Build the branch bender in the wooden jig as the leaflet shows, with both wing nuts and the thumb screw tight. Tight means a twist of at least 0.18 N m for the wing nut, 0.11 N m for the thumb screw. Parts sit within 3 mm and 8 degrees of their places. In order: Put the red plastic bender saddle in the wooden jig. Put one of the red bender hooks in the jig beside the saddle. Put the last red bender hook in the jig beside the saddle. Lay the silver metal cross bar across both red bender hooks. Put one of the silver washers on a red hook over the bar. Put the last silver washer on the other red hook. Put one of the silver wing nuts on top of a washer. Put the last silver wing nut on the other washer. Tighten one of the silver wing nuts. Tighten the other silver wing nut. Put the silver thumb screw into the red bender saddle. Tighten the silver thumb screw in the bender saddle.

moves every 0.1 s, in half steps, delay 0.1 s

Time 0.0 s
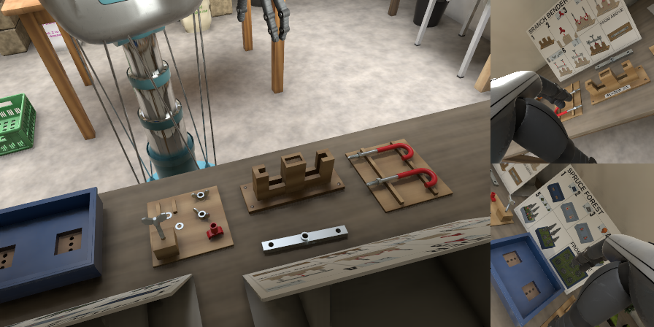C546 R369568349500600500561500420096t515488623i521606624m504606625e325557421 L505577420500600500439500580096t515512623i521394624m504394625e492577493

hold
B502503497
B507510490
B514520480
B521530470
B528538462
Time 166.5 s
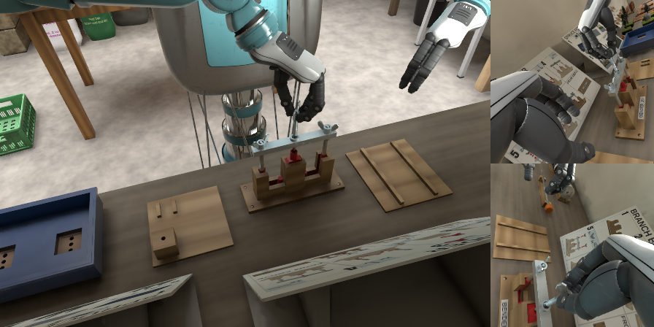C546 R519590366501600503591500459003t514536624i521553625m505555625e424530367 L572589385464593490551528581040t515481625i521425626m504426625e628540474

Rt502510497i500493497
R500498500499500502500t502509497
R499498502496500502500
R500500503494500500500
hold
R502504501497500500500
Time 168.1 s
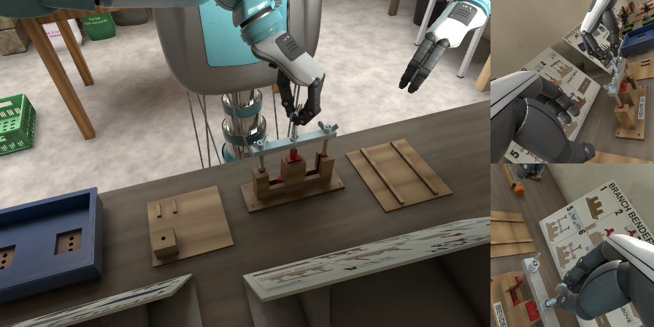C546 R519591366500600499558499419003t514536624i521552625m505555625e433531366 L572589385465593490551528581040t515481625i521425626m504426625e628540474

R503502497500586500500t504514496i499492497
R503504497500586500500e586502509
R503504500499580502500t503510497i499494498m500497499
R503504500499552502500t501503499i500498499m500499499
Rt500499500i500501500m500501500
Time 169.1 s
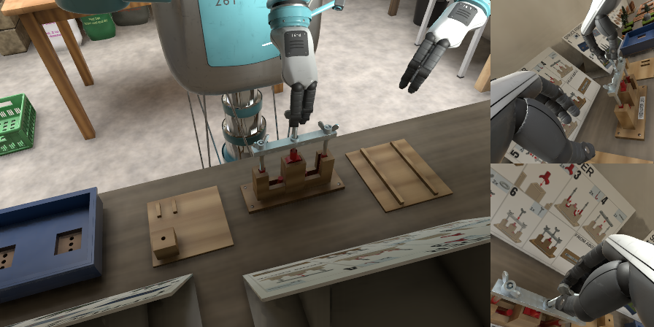C546 R520592366499600499500499400014t514531625i521558625m504561625e452532368 L572589385464593490551528581040t515481625i521425626m504426625e628540474

Rt501487500i500517500m500514500
Rt500491500
hold
Rt500499500
hold
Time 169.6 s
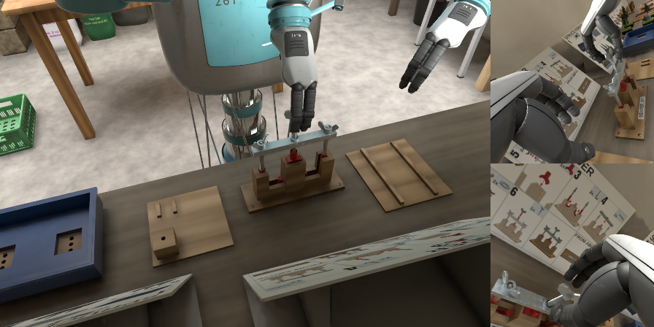C546 R520592366499600499500499400038t515520625i521573625m504573625e452532368 L572589385464593490551528581040t515481625i521425626m504426625e628540474

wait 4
R500498497
R498494496501500498500
R500494494
R500494494
R500494494
R500494494
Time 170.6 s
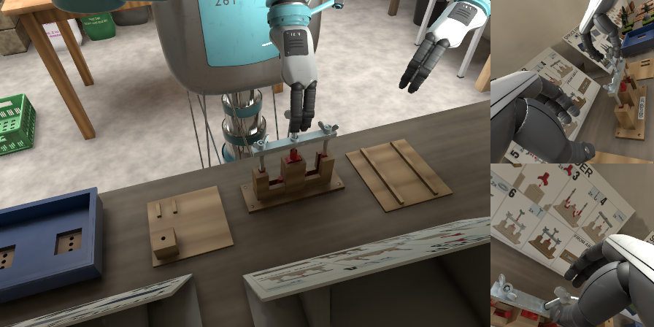C546 R519590364500600499500499400038t515520625i521573625m504573625e450532368 L572589385464593490551528581040t515481625i521425626m504426625e628540474

hold
hold
hold
R511500496503498500500
R522498490503494500500
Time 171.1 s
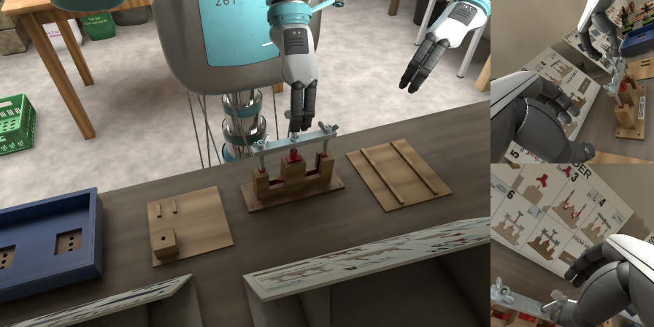C546 R520590364500600500501500400038t515520625i521573625m504573625e451531368 L572589385464593490551528581040t515481625i521425626m504426625e628540474

R524498481500492500500
R518500476498492499500
R508500473500492500500
R499500470500494500500
R491500471500494500500t501502500
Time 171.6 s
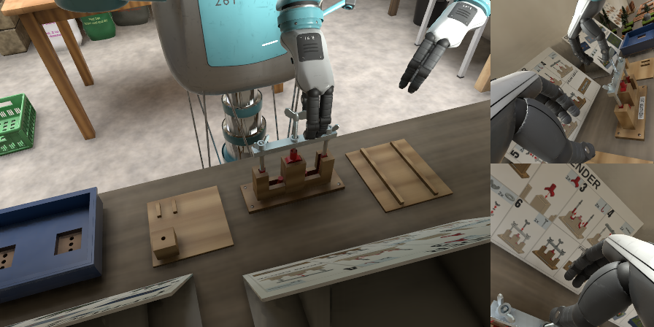C546 R524590358500600501508501400040t515518625i521573625m504573625e451532368 L572589385464593490551528581040t515481625i521425626m504426625e628540474

R483502477498492499500t501503500
R475500483498492499500t501504499e464492495
R473500492500492500500t500504499
R472500502500492500500t498503499
R474502512500492500500
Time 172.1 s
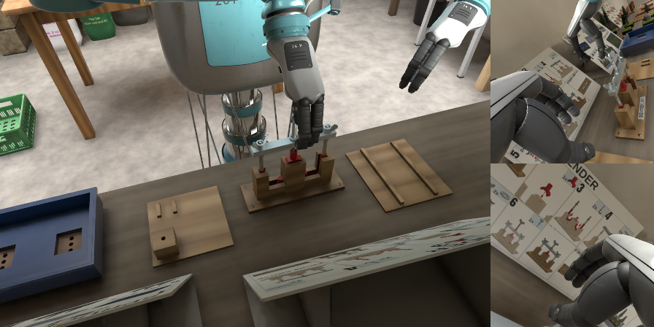C546 R518590354500600500515500401036t518522624i521573625m504573625e442531367 L572589385464593490551528581040t515481625i521425626m504426625e628539474

R477500520500492500500t497500500
R486500525500492500500t497498500
R496500529500492500500
R505500531502492501500t498496501
R515500529502492501500t499496501
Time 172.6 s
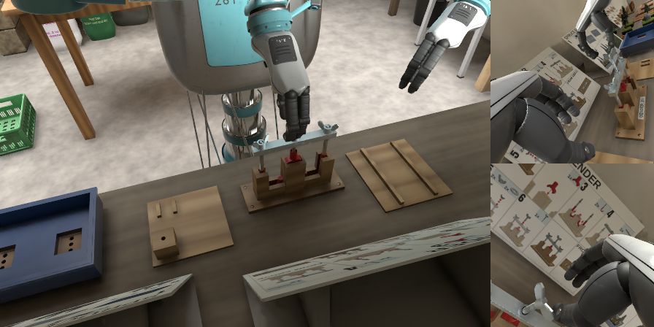C546 R515590361500600500522500402035t514523624i521573625m504573625e439531367 L572589385464593490551528581040t515481625i521425626m504426625e628539474

R521500524500494500500t500496501
R527502515500494500500t501496501
R530500508500492500500
R531500498500492500500t502498500
R530500490500492500500t503499500
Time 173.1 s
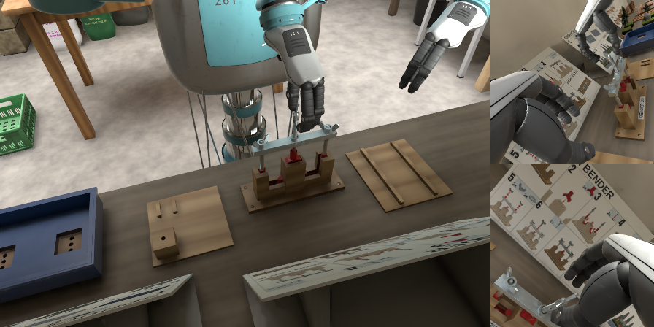C546 R523590364499600500529500404041t512518625i521573625m504573625e445531367 L572589385465593490551528581040t515481625i521425626m504426625e628539474

R524500481500492500500e511494502
R517500475498492499500t504502500
R507500471498494499500t503503499
R498500469500494500500t503504499
R490500472500492500500t501505499
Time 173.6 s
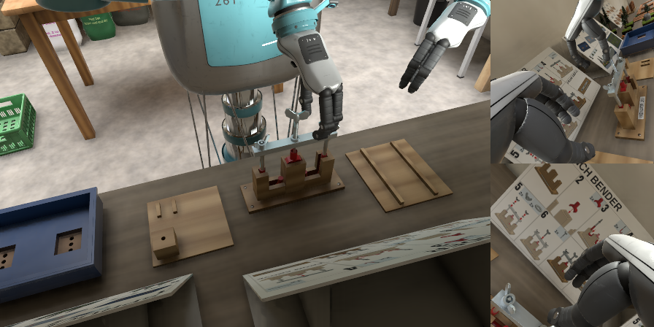C546 R526590358499600500535500406041t517517624i521573625m504573625e445531367 L572589385464593490551528581040t515481625i521425626m504426625e628540474

R482500479500492500500t500505499
R475500486500494500500t499505500
R471500493500494500500t498504500
R472502505500492500500t497503500
R475502513500492500500t496501500
